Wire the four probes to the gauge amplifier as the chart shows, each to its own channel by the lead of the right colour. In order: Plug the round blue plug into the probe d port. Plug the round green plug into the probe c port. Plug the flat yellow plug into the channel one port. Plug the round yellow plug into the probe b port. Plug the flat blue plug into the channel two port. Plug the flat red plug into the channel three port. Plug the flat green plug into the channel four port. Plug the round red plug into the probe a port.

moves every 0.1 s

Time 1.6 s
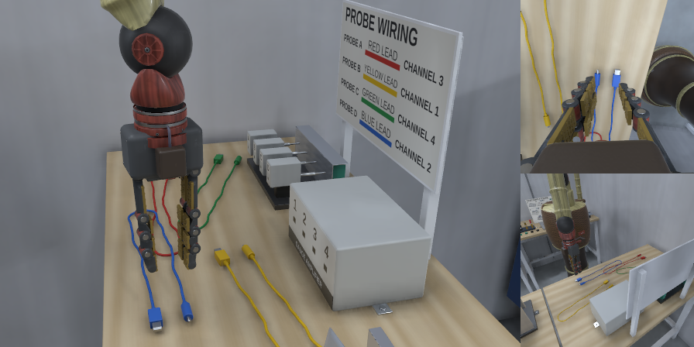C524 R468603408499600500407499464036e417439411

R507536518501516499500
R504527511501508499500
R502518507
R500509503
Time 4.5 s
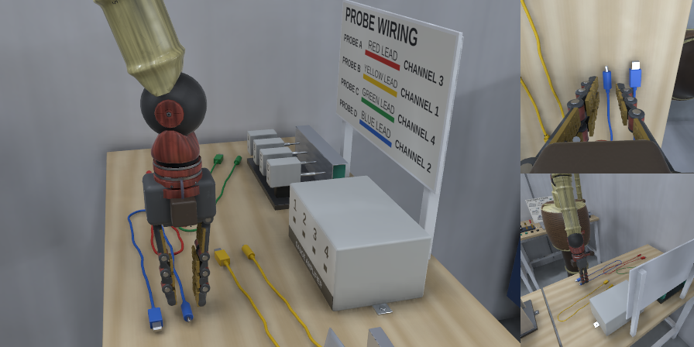C524 R471621415500600500403500474027e426456416

R499504500
R499504500
R499504501
R499504501
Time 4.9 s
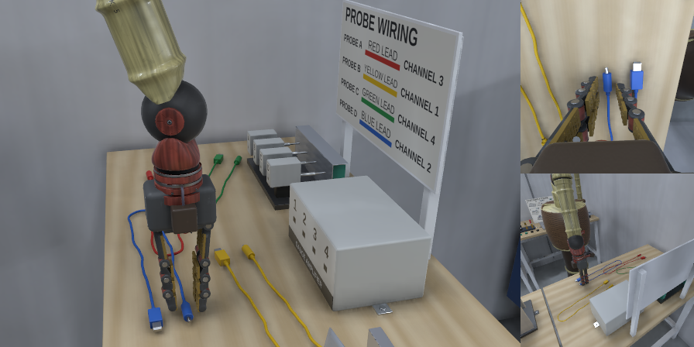C524 R471624415500600500403500474027e427458416

R499503500
R498503500
R498503500
R498503501
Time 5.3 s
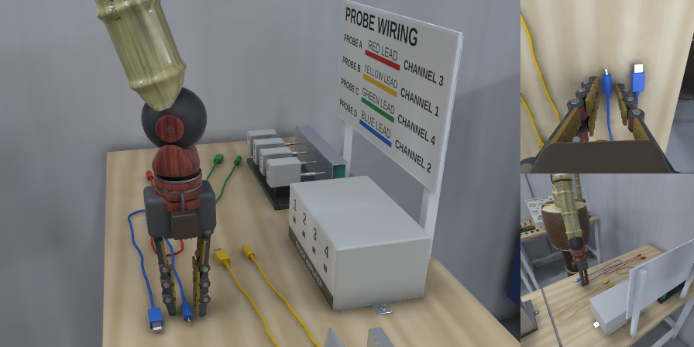C524 R471626415500600500403500474027e428460416

R499503500
R499498500
hold
hold
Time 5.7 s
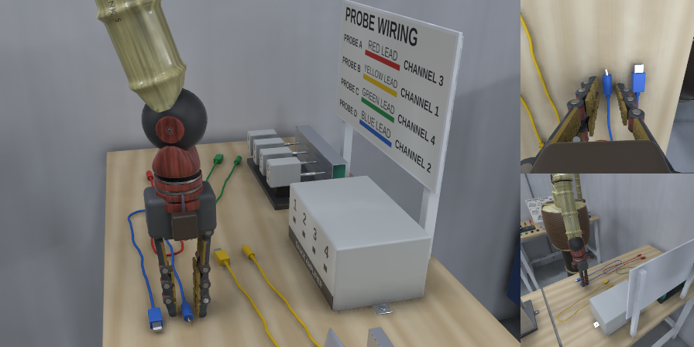C524 R471626415500600500403500474027e428460416

hold
hold
hold
R498498501500500500473
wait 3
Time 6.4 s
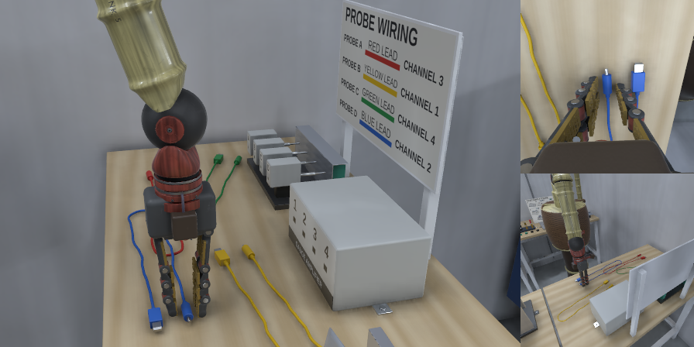C524 R471626415500600500403500474025e428460416

hold
hold
hold
hold
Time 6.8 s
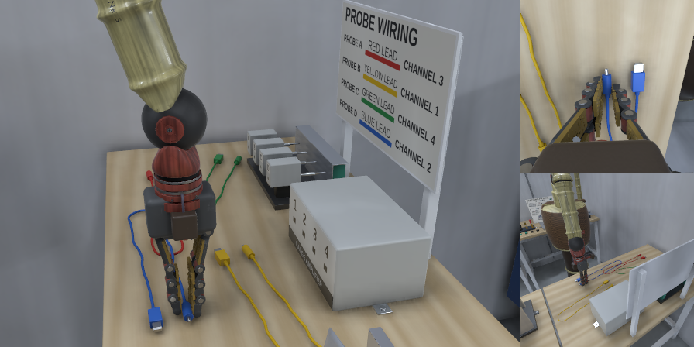C524 R471626415500600500403500474012e428460416

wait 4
R499498500
hold
hold
R498496500
R498489501
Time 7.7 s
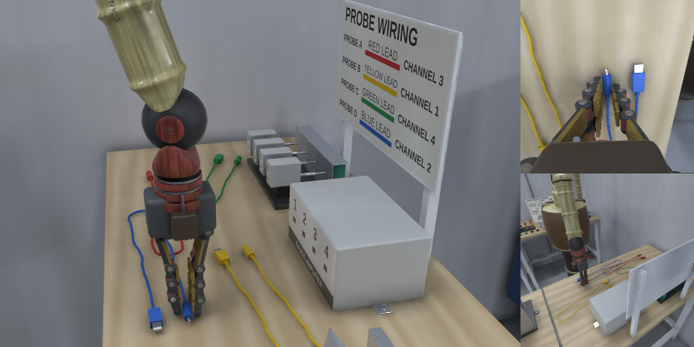C524 R471626415500600500403500474012e428460416

R499480503500499500500
R499471506500498500500
R500467509500496500500
R500469516500491500500
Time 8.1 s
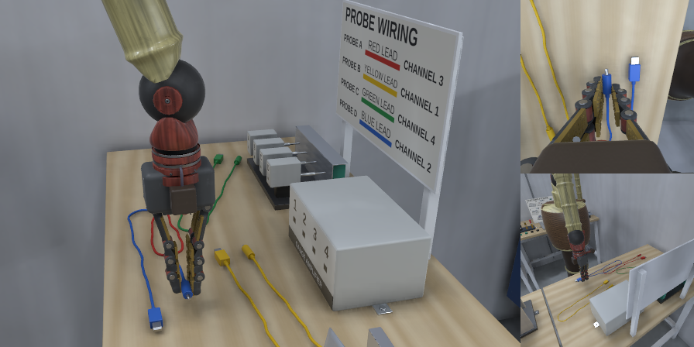C524 R471616417500600500404500471012e424451417

R501473524500486500500
R502480534500481501500
R503485541500477501500
R503491550500473500500
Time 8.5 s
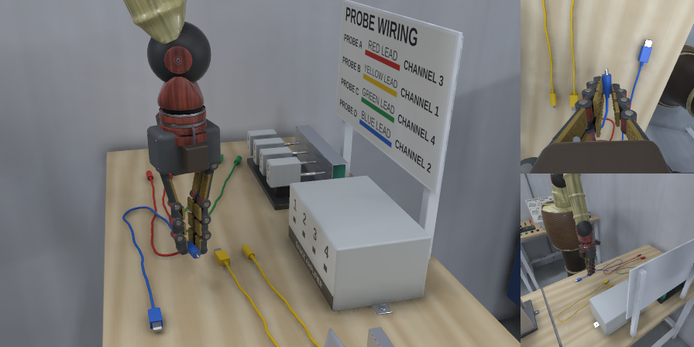C524 R472607430500600499415499447012e421445426

R504494556501469500500
R503496560501467500500
R503498561501467500500
R504498562501467500500
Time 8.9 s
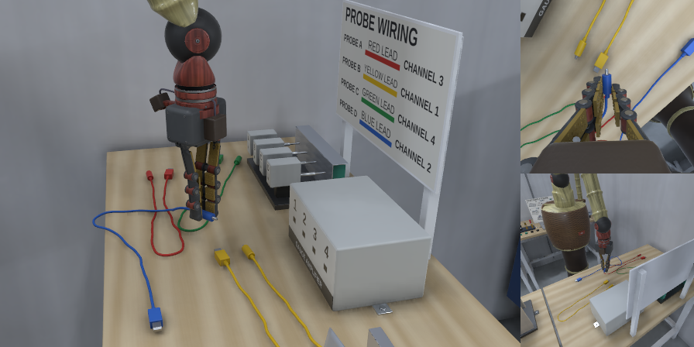C524 R474606454500600499448499415012e420447441

R504498561501466500500
R504499561501466500500
R505499560501467500500
R505501555501470500500
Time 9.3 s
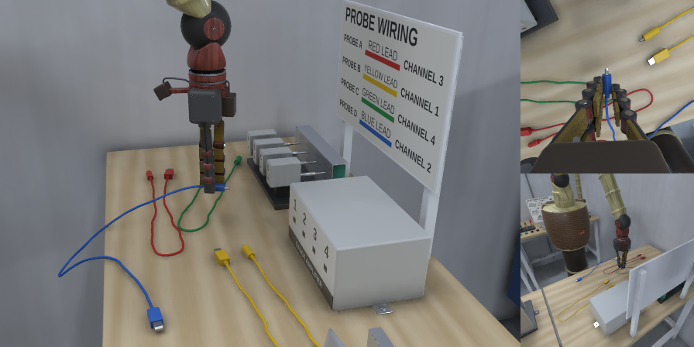C524 R477606480500600499494499400012e419452456

R506502549501475499500
R507506537501483500500
R510509527501490500500
R515513515501495500500
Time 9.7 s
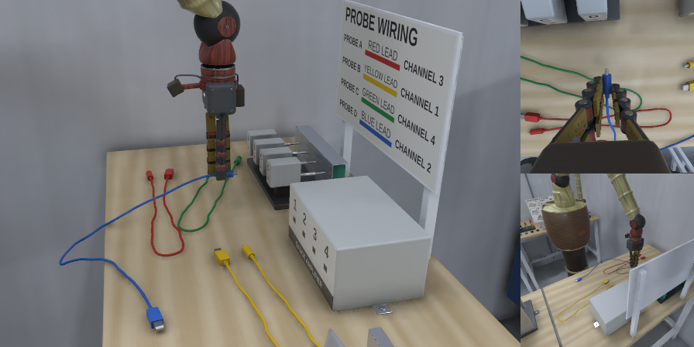C524 R480609498499600499521499402012e420459465

R520514507
R518509502
R513503501
R506498500
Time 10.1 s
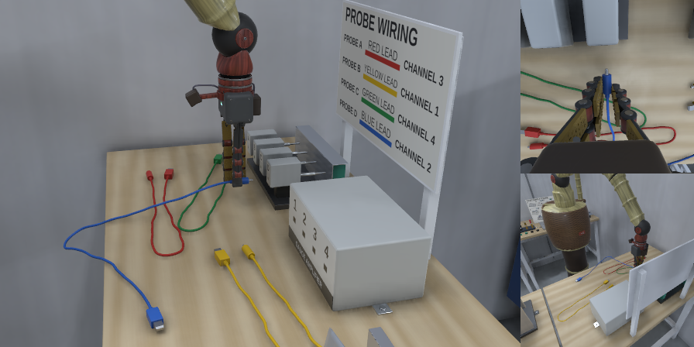C524 R488614500499600499523500403012e423467466

hold
hold
hold
hold
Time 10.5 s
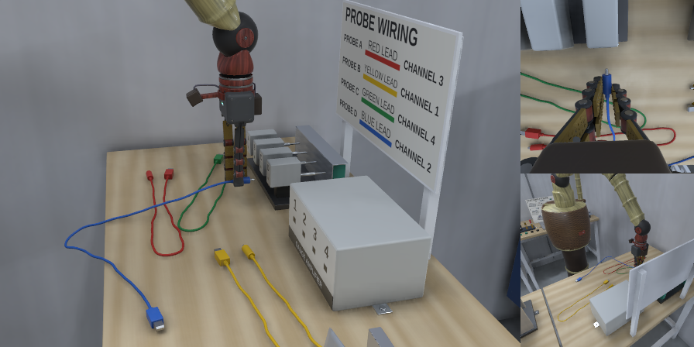C524 R488614500500600500523500403012e423468466

hold
R500498498
R500498497
hold
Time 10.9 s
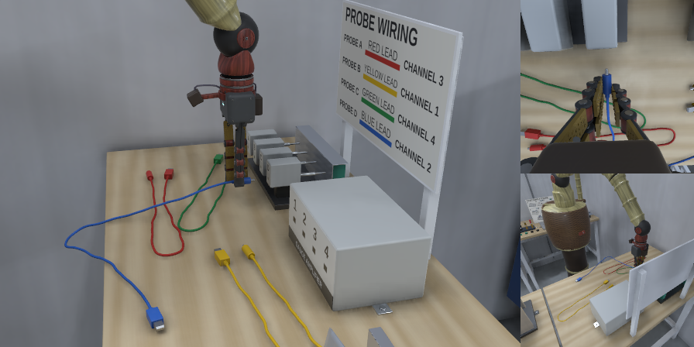C524 R488614500500600499523500403012e423468466

hold
R500498499
hold
R500498500
